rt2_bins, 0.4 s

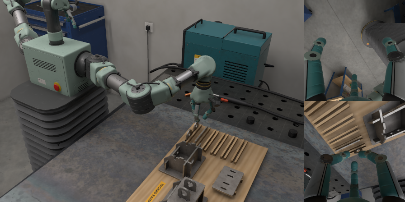R 126 -692 160, 1 1 -100, -55 83 0, 25, tips 0 -21 146, 18 10 146, -18 10 146. L 347 289 330, 0 0 -100, 0 -100 0, 142, tips 0 82 147, 71 -41 147, -71 -41 147. Base. Camera -881 -1075 911, 72 44 -54, 53 -85 0

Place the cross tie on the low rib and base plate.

0 146 128 82 126 129 50 208 128 128 128 128 128 128 128 128 128 128 128 128 128 128 128 0 128 128 128 128 128 128 128 128 128 128 128 128
